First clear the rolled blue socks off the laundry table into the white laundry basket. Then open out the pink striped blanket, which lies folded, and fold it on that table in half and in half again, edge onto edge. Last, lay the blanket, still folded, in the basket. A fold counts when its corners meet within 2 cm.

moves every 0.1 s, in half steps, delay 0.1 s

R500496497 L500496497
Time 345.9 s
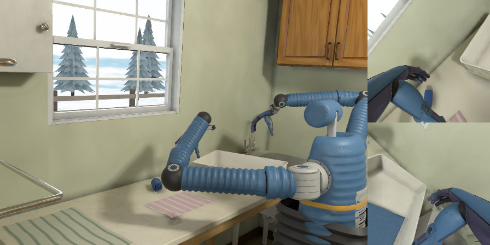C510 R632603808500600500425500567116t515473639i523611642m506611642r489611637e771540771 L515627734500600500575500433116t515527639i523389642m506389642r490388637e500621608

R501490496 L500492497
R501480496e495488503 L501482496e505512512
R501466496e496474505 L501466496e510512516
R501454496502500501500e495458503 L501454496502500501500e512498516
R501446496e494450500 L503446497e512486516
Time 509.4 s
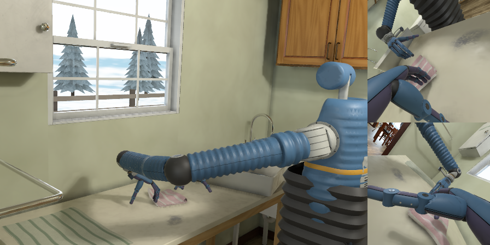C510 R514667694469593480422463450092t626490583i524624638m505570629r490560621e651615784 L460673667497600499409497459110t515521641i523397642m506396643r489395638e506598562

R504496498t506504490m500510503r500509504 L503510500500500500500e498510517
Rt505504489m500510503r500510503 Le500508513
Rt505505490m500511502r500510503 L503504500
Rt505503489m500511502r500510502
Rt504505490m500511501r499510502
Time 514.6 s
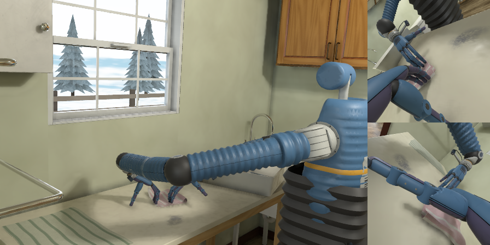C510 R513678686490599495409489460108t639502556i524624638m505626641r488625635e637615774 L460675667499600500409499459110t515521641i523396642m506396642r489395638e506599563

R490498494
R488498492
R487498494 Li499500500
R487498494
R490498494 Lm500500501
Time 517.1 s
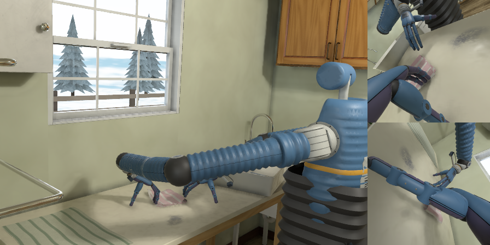C510 R533667678485593533402490485108t639502556i524624638m505627641r488625635e630611770 L460675667499600500409499459110t515521641i523396642m506396642r489395638e506599563

hold
Li500500501
Li500500501
hold
Rt497504511i504496503m500485503r500485504 Lm500499500
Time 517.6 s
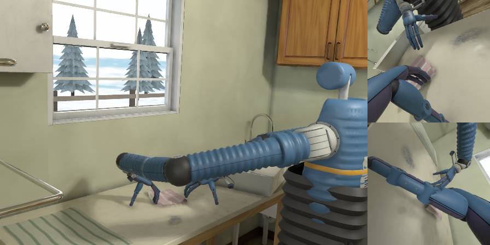C510 R534668678485592536401490486108t639502556i524624638m505627641r488625635e629611769 L461675668499600500409499459110t515521641i523396642m506396642r489395638e506599563

Rt469526554i505495504m500422482r501421485 Lm500499500
Rt431554568m500405435r503404437 Lm500499500
Rt406576540i502497502m500430425r503429426 Lm500501500
Rt425561503 Lm500501500
Rt463531487r501500483
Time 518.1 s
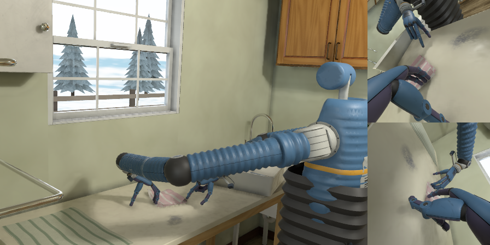C510 R534668678485592536401490486000t556566625i530619642m505530576r491527573e629611769 L460675667499600500409499459110t515521641i523396642m506396642r489395638e506599563

Rt490511490m500501495r500502493
Rt497507494m500501498 Lm500500501
Rt498506494
Rr500500499
hold
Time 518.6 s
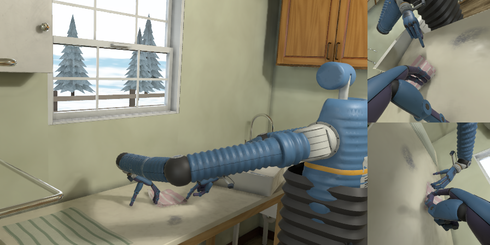C510 R534668678486592536401490486000t535589607i530618642m506531567r491529562e629611769 L460675667499600500409499459110t515521641i523396642m506396642r489395638e506599563

R503498500502500501500
R496508505505500504500
R488518508506500505500
R482522511508502507500
R482522511509502508500
R485522511510502506500
